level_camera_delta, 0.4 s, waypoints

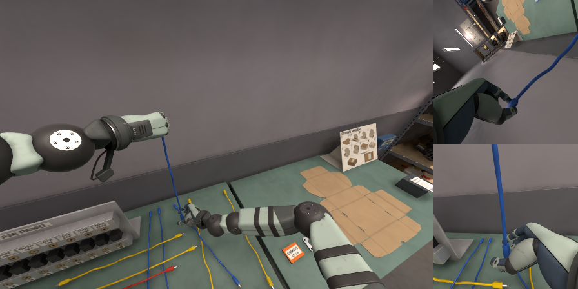R -159 619 330, -80 59 -10, -12 0 99, 21, tips 12 16 104, 12 62 106, 5 37 62, -9 34 55. L -154 176 351, -15 22 96, -99 1 -15, 2, tips 13 -29 104, 15 -49 105, 5 -38 53, -9 -37 47. Base. Camera 1595, 0 58 82, 100 0 0

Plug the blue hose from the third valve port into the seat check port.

R508500501501500501501t500499500i500500500m500500499r500500500 L500500500500500500498t501485495i501514494m500500500r500500500 B500500500
